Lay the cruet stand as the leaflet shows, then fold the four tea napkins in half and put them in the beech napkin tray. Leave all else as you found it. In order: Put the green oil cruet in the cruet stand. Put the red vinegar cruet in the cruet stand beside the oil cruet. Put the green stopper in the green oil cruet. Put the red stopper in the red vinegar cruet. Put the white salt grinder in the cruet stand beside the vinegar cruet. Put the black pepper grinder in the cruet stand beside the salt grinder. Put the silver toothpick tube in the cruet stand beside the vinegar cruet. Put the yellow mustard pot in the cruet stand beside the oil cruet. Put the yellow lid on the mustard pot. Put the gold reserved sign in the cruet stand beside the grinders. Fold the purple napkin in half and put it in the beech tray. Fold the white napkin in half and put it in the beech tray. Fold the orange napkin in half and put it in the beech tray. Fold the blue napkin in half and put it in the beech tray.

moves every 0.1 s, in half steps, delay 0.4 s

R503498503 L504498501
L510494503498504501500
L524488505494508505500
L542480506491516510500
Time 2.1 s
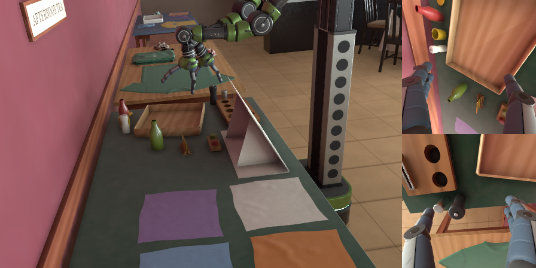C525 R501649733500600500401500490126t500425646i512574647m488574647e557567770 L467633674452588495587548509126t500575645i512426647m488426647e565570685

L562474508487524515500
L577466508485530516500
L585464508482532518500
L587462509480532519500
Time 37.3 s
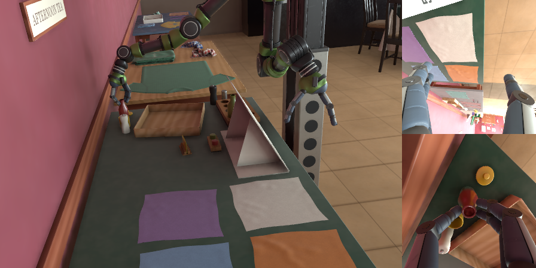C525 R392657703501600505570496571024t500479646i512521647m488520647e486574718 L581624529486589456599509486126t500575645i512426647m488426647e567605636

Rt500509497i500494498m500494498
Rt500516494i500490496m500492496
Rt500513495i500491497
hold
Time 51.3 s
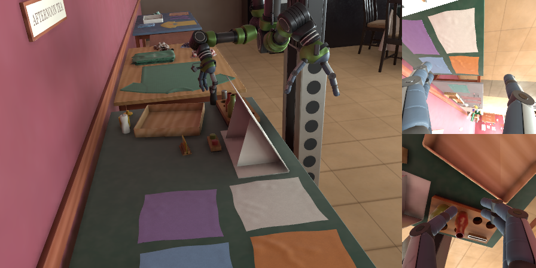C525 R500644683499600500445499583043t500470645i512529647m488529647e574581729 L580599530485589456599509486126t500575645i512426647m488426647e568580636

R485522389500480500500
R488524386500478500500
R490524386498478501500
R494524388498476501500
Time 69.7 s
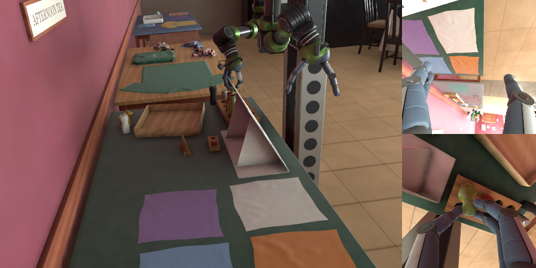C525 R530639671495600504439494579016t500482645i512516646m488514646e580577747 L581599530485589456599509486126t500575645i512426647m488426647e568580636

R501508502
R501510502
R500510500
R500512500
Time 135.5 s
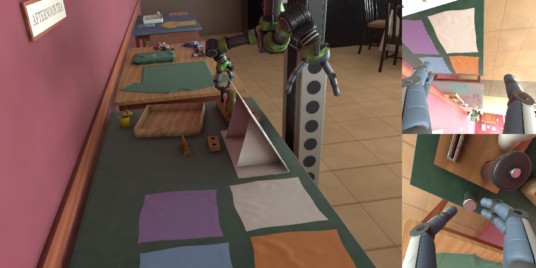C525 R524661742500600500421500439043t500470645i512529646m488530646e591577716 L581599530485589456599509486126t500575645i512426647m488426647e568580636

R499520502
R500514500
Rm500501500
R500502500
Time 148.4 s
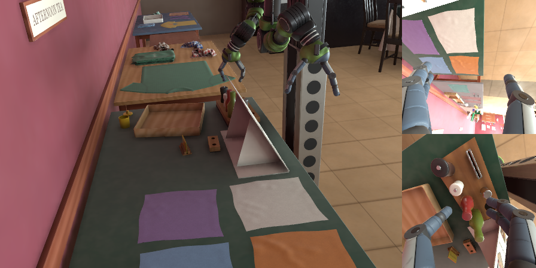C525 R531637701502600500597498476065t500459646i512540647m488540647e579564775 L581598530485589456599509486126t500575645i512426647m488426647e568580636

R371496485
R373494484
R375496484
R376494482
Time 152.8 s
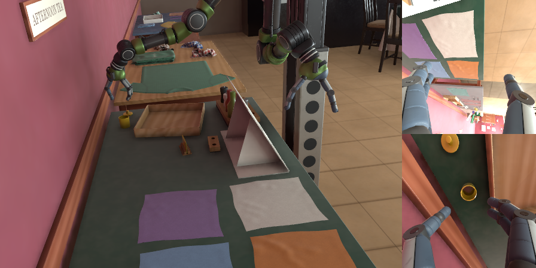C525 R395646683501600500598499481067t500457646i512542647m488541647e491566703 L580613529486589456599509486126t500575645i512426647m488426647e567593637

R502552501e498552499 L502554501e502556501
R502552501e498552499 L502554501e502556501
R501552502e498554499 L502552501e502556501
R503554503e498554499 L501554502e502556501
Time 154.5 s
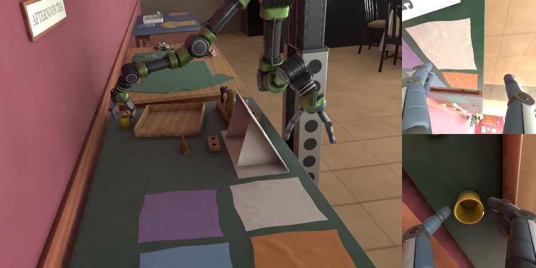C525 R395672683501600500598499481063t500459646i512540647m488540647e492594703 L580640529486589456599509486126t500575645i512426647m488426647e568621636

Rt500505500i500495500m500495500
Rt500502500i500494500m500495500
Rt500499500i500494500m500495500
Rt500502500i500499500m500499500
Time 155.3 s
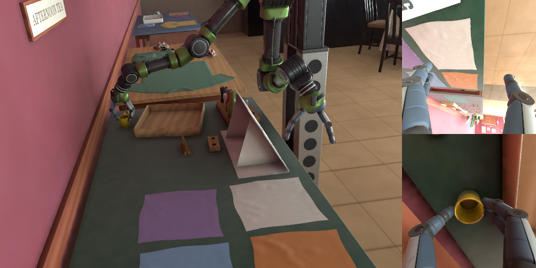C525 R395672683501600500598499481047t500466646i512530647m488530647e492595703 L580640529486589456599509486126t500575645i512426647m488426647e568621636

Rt500517495i500486496m500486496
hold
hold
hold
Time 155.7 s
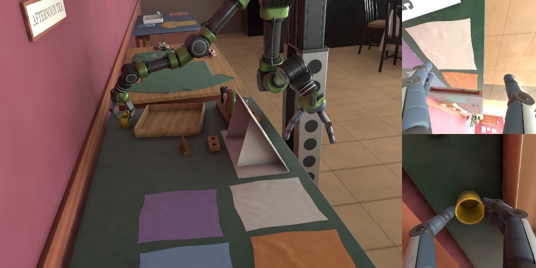C525 R395672683501600500598499481044t500469645i512530647m488530647e492594703 L580640529486589456599509486126t500575645i512426647m488426647e568621636

hold
R504498501
R506496502
hold
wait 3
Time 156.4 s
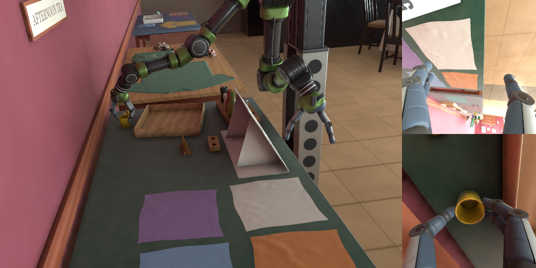C525 R395672683501600500598499481044t500470645i512530647m488530646e492595703 L580640529486589456599509486126t500575645i512426647m488426647e568621636

hold
R501492502e496488499 L502492501e502492501
R501478502e496476499 L502480501e502480501
R501462502e496460499 L504464501e502464501
R502448501e498450499 L504450501e502452501
R502434501e500446500 L503436503e503446497
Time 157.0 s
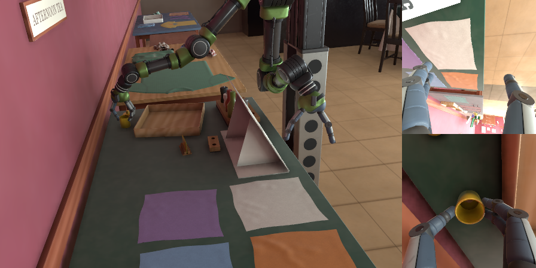C525 R395672683501600500598498481044t500470645i512530647m488530646e493595704 L580640529486589456599509486126t500575645i512426647m488426647e568621636

R504428501e502446501 L501430502e502446494
R504430501e500444500 L502432501e503444497
R504436501e498440499 L502438501e502442499
R502442501e496438499 L502442501e502442501
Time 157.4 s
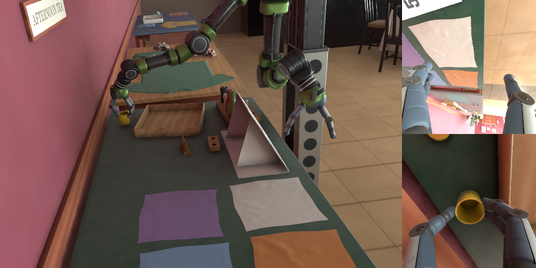C525 R395666683501600500598499481044t500470645i512530647m488530646e493591704 L581634529486589456599509486126t500575645i512426647m488426647e568617636

R502442501e496438499 L502444501e502442501
R502442501e496440499 L502444501e502442501
R501440502e498440499 L502442501e502442501
R503442503e496440499 L503444503e501442502
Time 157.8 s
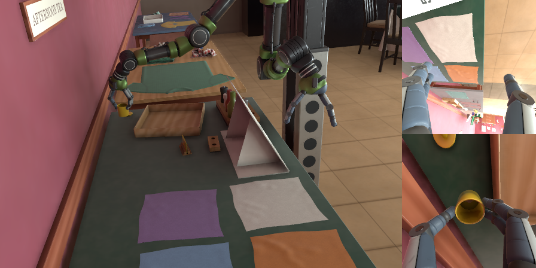C525 R395656683501600500598499481044t500470645i512530647m488530646e493582704 L580623529486589456599509486126t500575645i512426647m488426647e568608635

R503442503e496440499 L503442503e501442502
R504440501e498440499 L503440503e502442501
R502440501e496440499 L502440501e502442501
R502440501e496440499 L502442501e502442501
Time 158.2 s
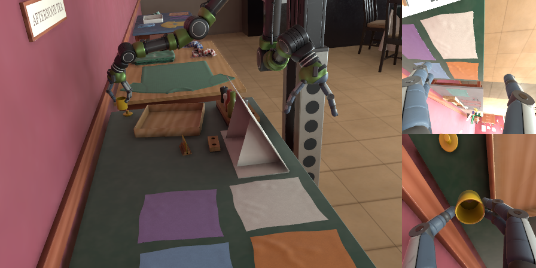C525 R395647683501600500598499481044t500470645i512530647m488530646e493573704 L580614529486589456599509486126t500575645i512426647m488426647e568599635

R502446501e494438498 L502448501e501442502
R502456501e492438498 L502460501e502444507
Re492454498 L502474501e502460507
hold
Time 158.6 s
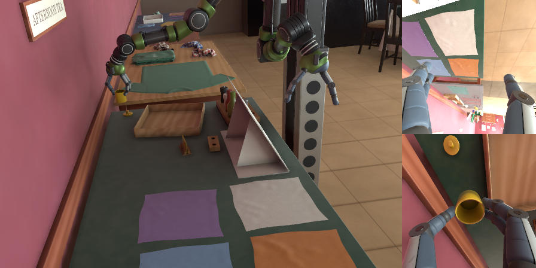C525 R395638683501600500598499481044t500470645i512530647m488530646e493564704 L580605530486589456599509486126t500575645i512426647m488426647e568589635

hold
R502494501
hold
hold
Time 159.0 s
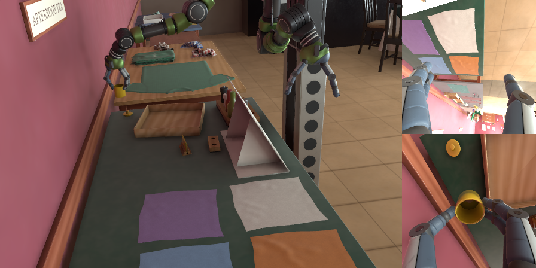C525 R395631683502600500598498481044t500470645i512530647m488530646e492554703 L580599529486589456599509486126t500575645i512426647m488426647e568580636

hold
R519498506
R537498509
R564500515
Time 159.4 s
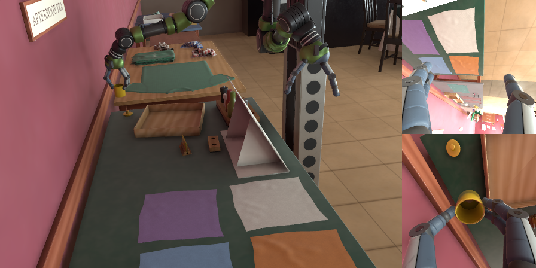C525 R395631683501600500598499481044t500470645i512530647m488530646e493554703 L580599529486589456599509486126t500575645i512426647m488426647e568580636

R585498517
R601498519
R604498520
R606498523
R604500522
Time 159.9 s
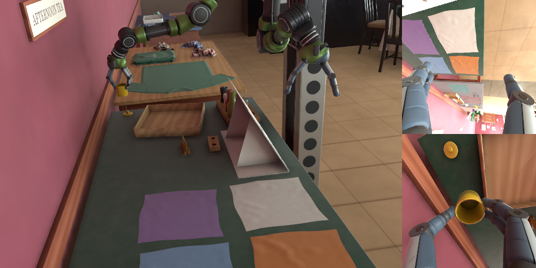C525 R399631684501600500598499481044t500470645i512530647m488530646e498559705 L580599529486589456599509486126t500575645i512426647m488426647e568580636

R604500520500500500500
R604500520
R604500520
R606500521
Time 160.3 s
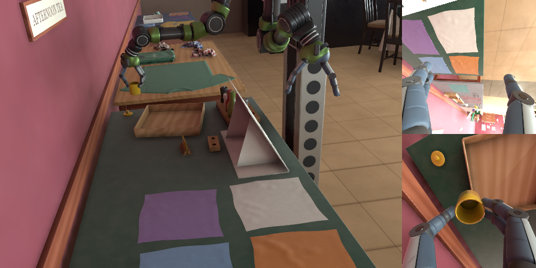C525 R417631688501600500598499481044t500470645i512530647m488530646e519574710 L581599529486589456599509486126t500575645i512426647m488426647e568580636

R606500521
R606500521
R604500520
R604500520
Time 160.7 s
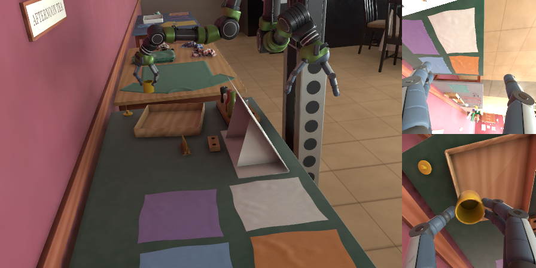C525 R433631691500600500598500481044t500470645i512530647m488530646e535580715 L580599529486589456599509486126t500575645i512426647m488426647e568580636

R604500522
R604500522t500516496i500485496
R604500520
R604500520500500500500
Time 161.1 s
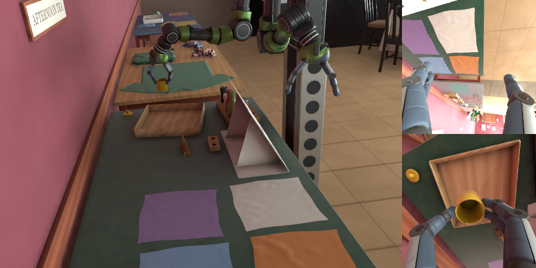C525 R448631693500600500598500481044t500470645i512530647m488530646e546582719 L580599529486589456599509486126t500575645i512426647m488426647e568580636

R604500520
R604500520
R604500520
R604500520
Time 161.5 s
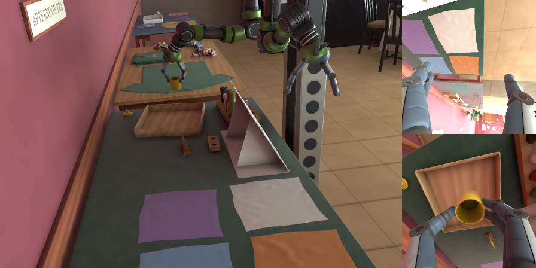C525 R464632697500600500598500481043t500469645i512530647m488530646e562583724 L580599529486589456599509486126t500575645i512426647m488426647e568580636

R605502518500498500500
R606502517500494500500
R604502514500490500500
R605502512500488500500
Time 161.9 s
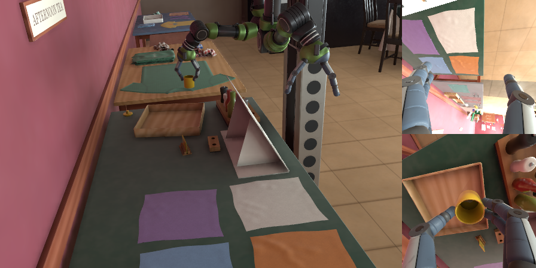C525 R483632700500600500598500481043t500469645i512530647m488530646e581580733 L580599529486589456599509486126t500575645i512426647m488426647e568580636

R603502510500484500500
R603504510500482500500
R602504507501480498500
R601504505501480498500
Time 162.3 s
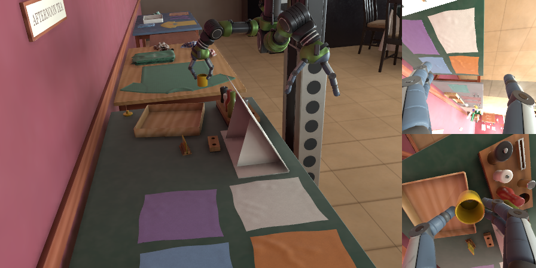C525 R499632703500600500599500484043t500469645i512530647m488530646e594573743 L581599529485589456599509486126t500575645i512426647m488426647e568580636

R594504501501476498500
R583504495498474499500
R570504489498470499500
R557504483498466499500
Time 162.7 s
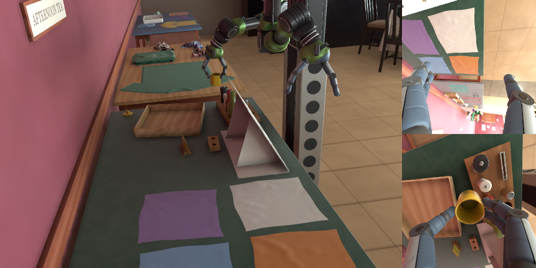C525 R514633704500600500600500492043t500469645i512530647m488530646e600567754 L581599529485589456599509486126t500575645i512426647m488426647e568580636

R548504479500464500500 L500500500
R543506475500462500500
R541506473501462498500
R540506472501462498500
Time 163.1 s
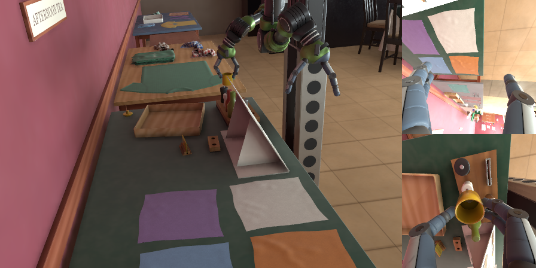C525 R528633704500600500600500506043t500469645i512530647m488530646e594559774 L581599530485589456599509486126t500575645i512426647m488426647e568580636

R540504472501460498500
R540504472500460500500
R540506470500460500500
R539508468500462500500
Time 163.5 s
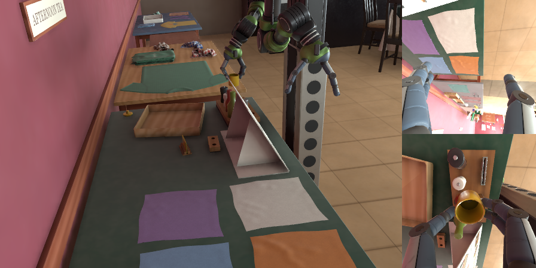C525 R535634700499600500597501526043t500469645i512530647m488530646e577557784 L581599530485589456599509486126t500575645i512426647m488426647e568580636

R535512460500462500500
R533516453500462500500
R528520446500460500500
R526526441501460498500
